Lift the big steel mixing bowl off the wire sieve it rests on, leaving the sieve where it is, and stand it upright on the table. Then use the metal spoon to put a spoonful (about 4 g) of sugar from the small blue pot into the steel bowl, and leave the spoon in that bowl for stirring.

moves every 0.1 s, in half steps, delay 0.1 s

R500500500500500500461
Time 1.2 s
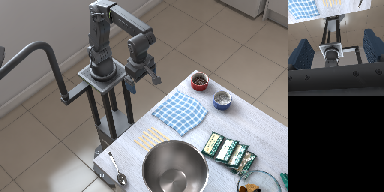C551 R481774484500600500430500428094

R504506498500496500500
R509516493500492502500
R522536484498484502500
R533556475496476504500
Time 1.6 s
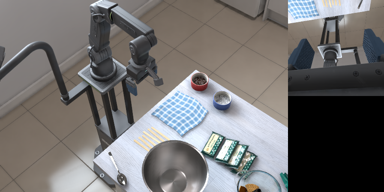C551 R483778482499600499435499424088

R543578468495468506500
R554592461495462506500
R558598460495458506500
R558598462495458508500
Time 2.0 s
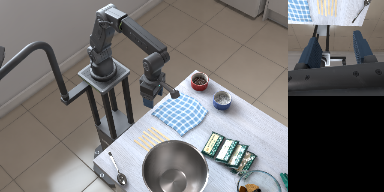C551 R493797474496600496458494410055

R558598464493458507500
R558596464493458505500
R552596467495460506500
R545594468495466506500
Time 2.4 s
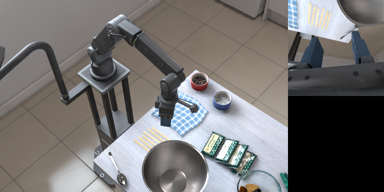C551 R505817467493599490487489401055

R535586475496476504500
R520574482498484502500
R507554489498492500500
R501534494
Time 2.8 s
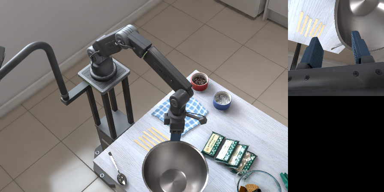C551 R510833463492599487501487401055

R500516498
hold
R500500500
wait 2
R498512498500500500489
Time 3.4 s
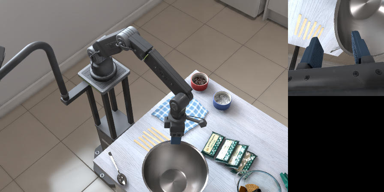C551 R510835463492599487501487401055

R496528496
R493546493502500498500
R491556491
R493556491
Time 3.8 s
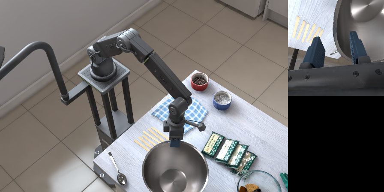C551 R509844461493599488501488401044

R497550494
R498536496
R498522498
hold
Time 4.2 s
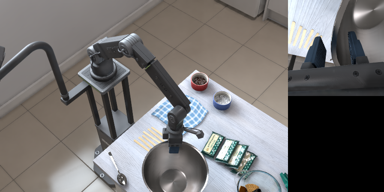C551 R508852460493599488501488401044

hold
R500500500
R500500500500500500460
R500500500500500500460
R500500500500500500460
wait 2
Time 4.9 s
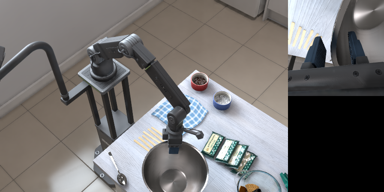C551 R508852460493599488501488401036

R500500500500500500465
hold
hold
hold
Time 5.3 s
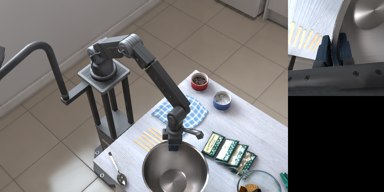C551 R508852460493599488500488401016

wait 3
R500494500
R502486498498500500500
R502472496494500497500
R502458496492500495500
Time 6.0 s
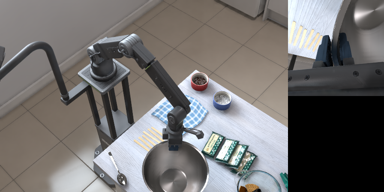C551 R508850460494599488500488401016

R500444496488500495500
R501440494487500493500
R503450494487500493500
R502468498490500495500
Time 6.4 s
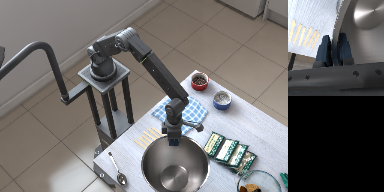C551 R509839459499598481500481402016

R502484500
R500494500496500500500
R500498498
hold
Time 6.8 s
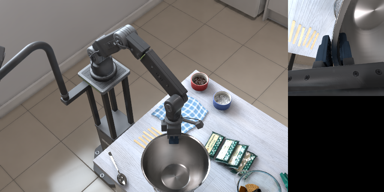C551 R509837459500598480499480402016

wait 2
R505498513
R511500529
R519502554496498500500
R524504577
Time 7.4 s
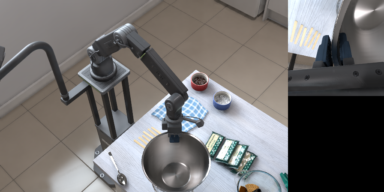C551 R510838463500598479499479402016

R528504599
R531506614
R533510616
R533516612
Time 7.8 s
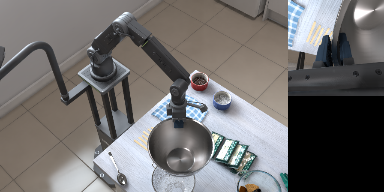C551 R516839485500598479500479402016

R530534602
R525554589
R517570566
R513578546
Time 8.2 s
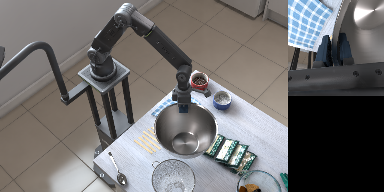C551 R522848506500598479500479402016

R507576529
R504566517
R501552506
R500536502
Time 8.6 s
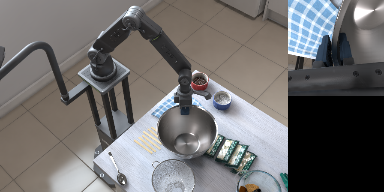C551 R524864511500598479500479402016

R498520498
R500510498500500498526
R500504498
R500500498498500500500
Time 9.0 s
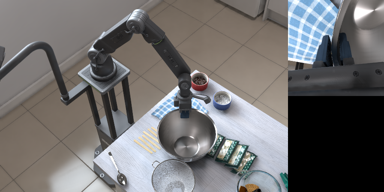C551 R524868511500598480500480402016

R500500498
hold
hold
hold
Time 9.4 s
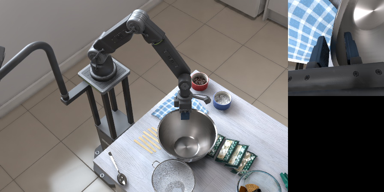C551 R524868511501598479500479402041

hold
hold
hold
R500490502
R500476504500500500494
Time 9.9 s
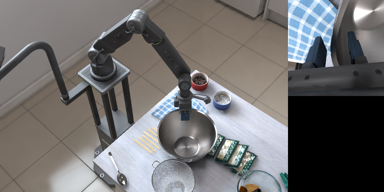C551 R524868511501598479500479402042

R501458510
R497442514
R487434509504504496500
R472434497509508493500
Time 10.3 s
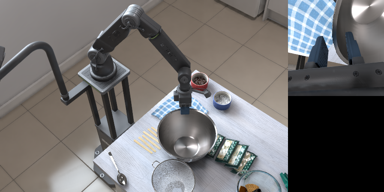C551 R523856513502598480499480402036

R450444479516514483500
R429458463521522476500
R413474445521530468500
R402486434516534461500
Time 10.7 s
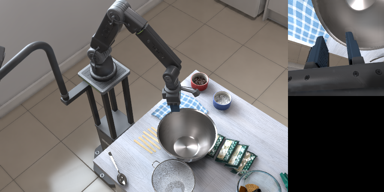C551 R509847506516598492482495402036

R395494427508540461500
R391496425500544462500
R389496420491548465500
R388496418485550470500
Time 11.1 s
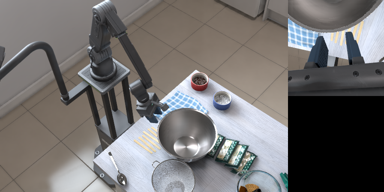C551 R486846490540590484452506413036

R388500418482550478500
R389508422481550486500
R395530429484548494500
R402550440492544501500
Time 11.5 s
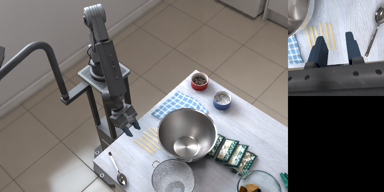C551 R463848473540581458424503435036

R413572449500538504500
R424586458503532506500
R443588468503524506500
R462578476504516504500
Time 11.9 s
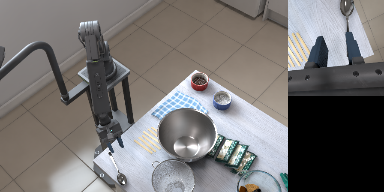C551 R447863465527583451412501453036

R480562484502510502500
R493546491502504502500
R500530498
R502518500
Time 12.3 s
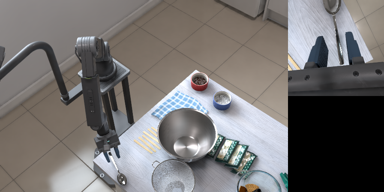C551 R444875462522584451409500459036

hold
R500502500
hold
hold
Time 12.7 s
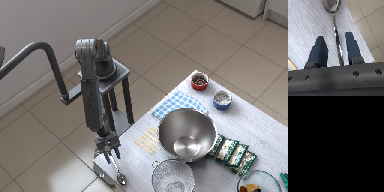C551 R444877462522584451409500459036

hold
R502512498500500500495
R505526494
R505536490
R503538488
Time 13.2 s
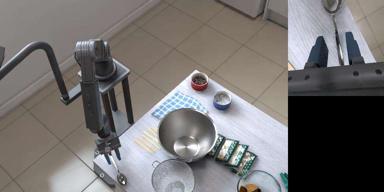C551 R444879461522584451409500459036

R501530492500500500497
R501518494
hold
R500502500
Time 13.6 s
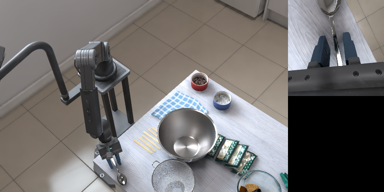C551 R445886459522584451409500459028

hold
R500500500500500500495
hold
R500500500500500500495
